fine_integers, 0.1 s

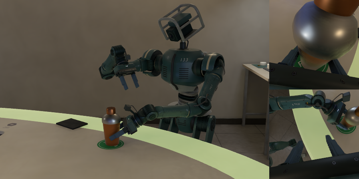R 495 -42 1155, 12 53 -84, 98 -22 0, 64. L 707 1 966, 58 -65 -49, -75 -67 0, 72. Base. Camera 1757 948 1516, -77 -59 -23, -61 80 -2
49503,-4240,115516,-21220,-16999,-6267,6361,70685,140,96576,21988,-9852,12800,7244,0,0,0

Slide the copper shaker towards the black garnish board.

49502,-4229,115514,-21203,-16993,-6290,6361,71411,-139,96674,21990,-9819,12837,6288,1,1,1
